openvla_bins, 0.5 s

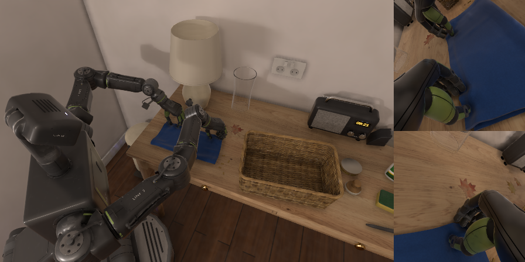R 84 19 1131, 3 68 73, 90 -33 27, 23, tips 14 27 124, 21 66 125, 4 64 125, -12 65 122, -28 67 109. L -111 -37 1190, 4 69 72, -95 -19 23, 23, tips 15 -26 125, 21 -64 126, 4 -64 125, -13 -65 121, -27 -67 109. Camera 863, -3 -68 -73

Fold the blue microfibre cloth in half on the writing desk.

125 130 126 128 128 128 17 128 133 128 128 122 128 128 122 128 128 121 128 128 122 128 133 129 126 128 128 128 1 128 130 129 128 135 127 128 134 128 128 134 128 128 134 128
